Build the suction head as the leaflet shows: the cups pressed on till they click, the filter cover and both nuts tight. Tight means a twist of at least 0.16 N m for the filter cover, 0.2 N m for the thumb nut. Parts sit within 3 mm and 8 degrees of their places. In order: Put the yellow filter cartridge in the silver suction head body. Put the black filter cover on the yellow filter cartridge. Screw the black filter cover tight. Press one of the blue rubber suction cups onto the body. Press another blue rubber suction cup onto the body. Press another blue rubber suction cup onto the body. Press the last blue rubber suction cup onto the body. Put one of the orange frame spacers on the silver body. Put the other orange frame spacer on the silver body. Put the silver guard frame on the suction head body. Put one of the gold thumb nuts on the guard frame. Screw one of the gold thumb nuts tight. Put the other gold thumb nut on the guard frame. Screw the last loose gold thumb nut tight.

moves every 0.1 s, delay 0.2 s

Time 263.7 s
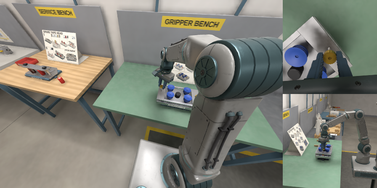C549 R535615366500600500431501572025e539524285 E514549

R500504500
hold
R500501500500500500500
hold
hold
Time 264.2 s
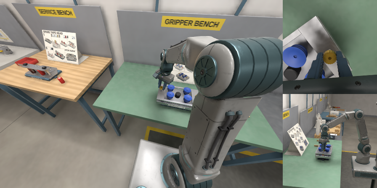C549 R535617366500600499427501568025e539525285 E514549

hold
R500501501
R500502501
R500503501
R501503500
R501503500
R500502500
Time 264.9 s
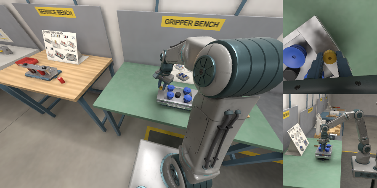C549 R535618366501600499426501568025e539525286 E514549

R500502500
R500502500
R500503500
R500503500
R500502500
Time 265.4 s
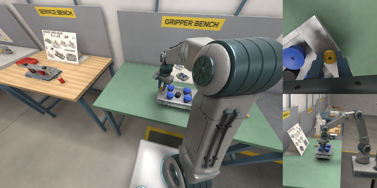C549 R535619366500600499426501568025e539525286 E514549

hold
hold
hold
R500501500
R500503499
R500504499
